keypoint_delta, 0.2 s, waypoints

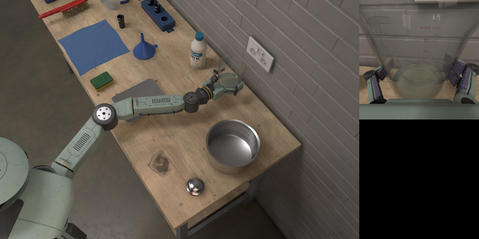R 233 1211 957, 77 9 63, 63 0 -78, 111. Camera 2198, 0 86 52, 100 1 0

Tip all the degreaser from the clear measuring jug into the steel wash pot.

R496480495509499488491499509
